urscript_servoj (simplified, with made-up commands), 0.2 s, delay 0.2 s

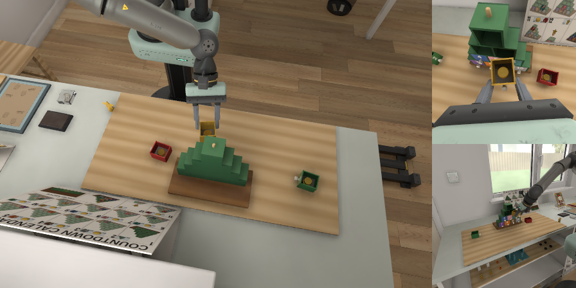R joints 21 54 80 131 -107 65 106, 453 277 141, 58 14 -80, 24 -97 0, 47. Torso joints 476. Base. Camera 855 366 819, -45 -7 -89, -18 98 2
servoj([0.3652, 0.9413, 1.3907, 2.2779, -1.8739, 1.1265, 1.8444])
rq_move(147)
set_torso([0.476])
set_base([0.000, 0.000, 0.0000])

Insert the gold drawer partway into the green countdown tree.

servoj([0.3623, 0.9455, 1.3844, 2.2659, -1.8787, 1.1209, 1.8368])
rq_move(153)
set_base([0.000, 0.000, 0.0001])
